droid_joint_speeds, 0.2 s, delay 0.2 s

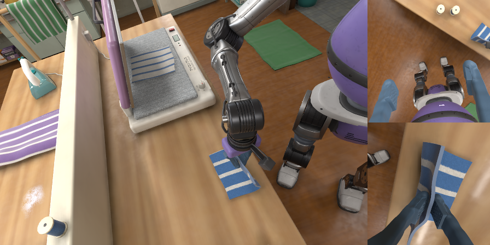R joints 21 47 -32 105 48 -96 -16, 432 -344 68, 3 -4 -100, 75 -66 5, 3. L joints 89 -6 -61 64 75 -115 66, 511 -53 392, 0 0 -100, 0 -100 0, 100. Torso joints 310. Camera 700 -249 657, -45 -42 -79, -46 87 -20

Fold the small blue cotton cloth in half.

[0.01, 0.00, 0.01, -0.04, 0.04, 0.00, -0.04, 1.00, 0.00, 0.00, 0.00, -0.01, 0.00, 0.00, -0.01, 0.00, 0.000]
